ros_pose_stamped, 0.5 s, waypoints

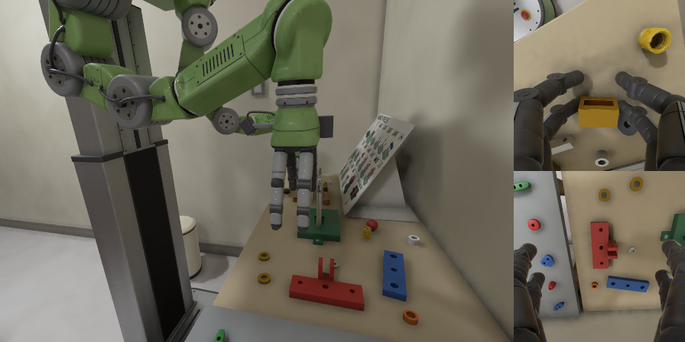R 460 -235 183, 0 0 -100, 0 100 0, 126, tips 18 -74 147, 18 74 147, -18 74 147, -18 -74 147. L 385 400 18, 0 0 -100, 43 90 0, 32, tips 18 24 146, 18 -24 146, -18 -28 148, -18 28 147. Base. Camera 513 -601 345, -30 91 -28, 95 29 -6
right_pose: {position: {x: 0.4604, y: -0.2350, z: 0.1830}, orientation: {x: 0.000, y: -1.000, z: 0.001, w: 0.000}}
right_gripper: {position: 0.1261}
right_thumb: {thumb_x: 0.0184, thumb_y: -0.0739, thumb_z: 0.1466}
right_index: {index_x: 0.0184, index_y: 0.0738, index_z: 0.1467}
right_middle: {middle_x: -0.0184, middle_y: 0.0738, middle_z: 0.1467}
right_ring: {ring_x: -0.0184, ring_y: -0.0738, ring_z: 0.1467}
left_pose: {position: {x: 0.3850, y: 0.3997, z: 0.0177}, orientation: {x: -0.223, y: -0.975, z: -0.001, w: 0.000}}
left_gripper: {position: 0.0315}
left_thumb: {thumb_x: 0.0184, thumb_y: 0.0237, thumb_z: 0.1462}
left_index: {index_x: 0.0184, index_y: -0.0238, index_z: 0.1463}
left_middle: {middle_x: -0.0184, middle_y: -0.0283, middle_z: 0.1478}
left_ring: {ring_x: -0.0184, ring_y: 0.0277, ring_z: 0.1474}
base: {forward: 0.0000, left: 0.0000, turn_left: 0.000}

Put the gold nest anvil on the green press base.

right_pose: {position: {x: 0.4605, y: -0.2347, z: 0.1831}, orientation: {x: 0.000, y: -1.000, z: 0.001, w: 0.000}}
right_thumb: {thumb_x: 0.0184, thumb_y: -0.0738, thumb_z: 0.1467}
right_index: {index_x: 0.0184, index_y: 0.0736, index_z: 0.1467}
right_middle: {middle_x: -0.0184, middle_y: 0.0736, middle_z: 0.1467}
right_ring: {ring_x: -0.0184, ring_y: -0.0736, ring_z: 0.1467}
left_pose: {position: {x: 0.3815, y: 0.4005, z: 0.0297}, orientation: {x: -0.250, y: -0.967, z: -0.009, w: 0.035}}
left_gripper: {position: 0.0320}
left_thumb: {thumb_x: 0.0184, thumb_y: 0.0240, thumb_z: 0.1460}
left_index: {index_x: 0.0184, index_y: -0.0241, index_z: 0.1461}
left_middle: {middle_x: -0.0184, middle_y: -0.0155, middle_z: 0.1446}
left_ring: {ring_x: -0.0184, ring_y: 0.0172, ring_z: 0.1452}
base: {forward: -0.0001, left: 0.0000, turn_left: 0.000}
